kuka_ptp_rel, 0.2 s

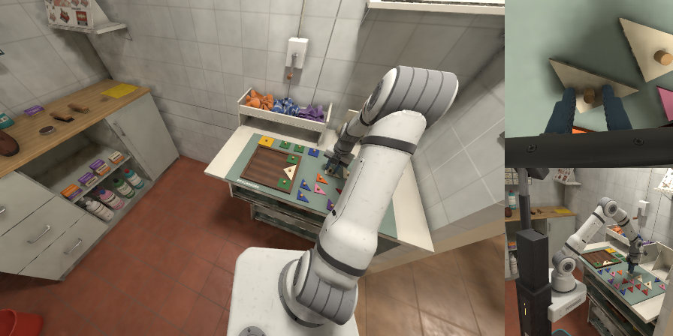R joints 21 35 105 0 40 18, 553 -187 32, 0 0 -100, -62 -78 0, 29. Torso joints 455. Base. Camera 1 156 662, 64 5 -76, 8 -100 0

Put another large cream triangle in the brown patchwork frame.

PTP_REL {A1 0.00, A2 0.13, A3 -0.15, A4 0.00, A5 0.03, A6 0.00}
GRIP(0.4)
